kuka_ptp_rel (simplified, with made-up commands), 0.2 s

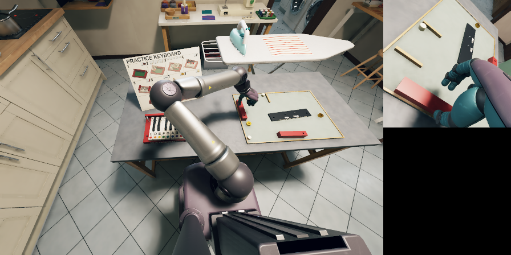R joints -41 64 -84 105 42 48 41, 482 -203 84, -1 1 -100, 0 -100 -1, 43, tips 14 18 125, 24 75 125, 7 76 126, -10 40 66, -21 39 59. Torso joints 577. Base. Head -4 60. Camera 8 149 666, 50 -4 -87, -8 -100 0

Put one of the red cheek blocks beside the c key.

PTP_REL {A1 0.44, A2 1.00, A3 2.13, A4 0.76, A5 1.18, A6 -2.05, A7 0.38}
GRIP(42.7)
